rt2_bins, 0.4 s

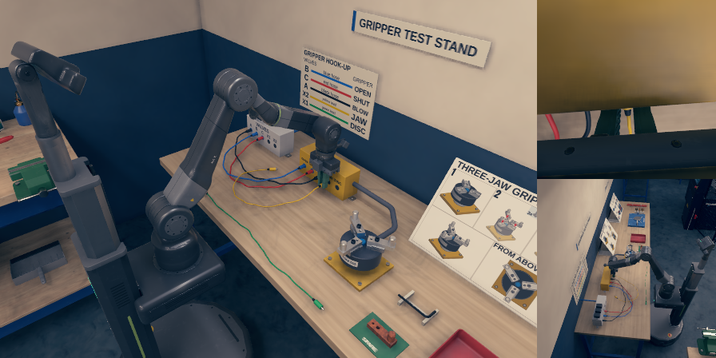R 619 -98 910, -1 0 -100, 0 -100 0, 13. Base. Camera -210 -913 1764, 47 66 -59, 81 -59 -2

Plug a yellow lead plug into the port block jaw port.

0 131 128 128 128 128 128 255 128 128 128
